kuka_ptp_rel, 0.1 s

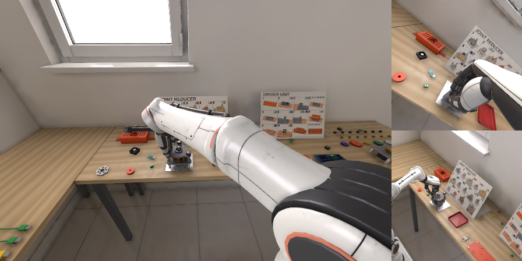R joints -34 -2 106 -42 54 31, 556 261 124, 1 -1 -100, 100 2 1, 15, tips 22 46 177, 34 82 178, 9 82 178, -14 61 79, -31 59 72. Torso joints 280. Base. Camera 29 153 586, 83 -4 -56, -5 -100 0

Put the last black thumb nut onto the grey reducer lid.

PTP_REL {A1 0.04, A2 0.06, A3 -0.02, A4 0.03, A5 -0.07, A6 -0.01}
GRIP(0.0)
